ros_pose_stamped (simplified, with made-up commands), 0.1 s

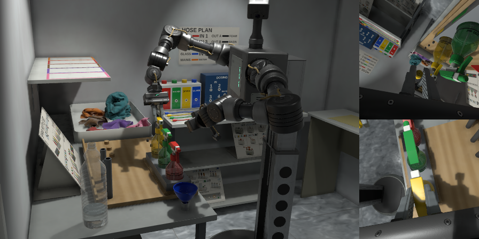R 492 81 238, -13 48 -87, 96 26 0, 21. L 354 224 250, 22 -85 -47, 88 39 -29, 13. Base. Camera 511 1618 695, -7 -96 -29, -100 7 2
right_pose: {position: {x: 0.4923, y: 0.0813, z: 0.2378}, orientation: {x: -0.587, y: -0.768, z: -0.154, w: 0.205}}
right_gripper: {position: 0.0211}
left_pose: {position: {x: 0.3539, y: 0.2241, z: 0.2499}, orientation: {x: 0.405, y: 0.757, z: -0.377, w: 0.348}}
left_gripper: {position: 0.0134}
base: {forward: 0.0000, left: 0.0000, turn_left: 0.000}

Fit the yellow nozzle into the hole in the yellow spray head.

right_pose: {position: {x: 0.4928, y: 0.0811, z: 0.2376}, orientation: {x: -0.587, y: -0.768, z: -0.154, w: 0.206}}
right_gripper: {position: 0.0003}
left_pose: {position: {x: 0.3854, y: 0.2102, z: 0.2567}, orientation: {x: 0.462, y: 0.752, z: -0.326, w: 0.338}}
left_gripper: {position: 0.0004}
